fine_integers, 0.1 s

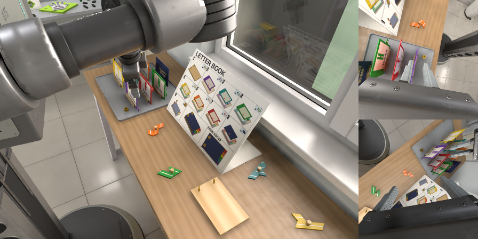R 365 121 294, 12 44 -89, 18 87 46, 110. L 385 386 196, -1 -45 -89, -98 -17 10, 26. Base. Camera 271 -577 730, 25 70 -67, 94 -33 0
36524,12086,29420,3080,29674,7146,11000,38519,38573,19582,21160,-17405,4018,2555,0,0,0

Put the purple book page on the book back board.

37199,13662,24333,3894,29063,8850,11000,38528,38597,16159,21196,-17409,4067,2555,-4,0,1
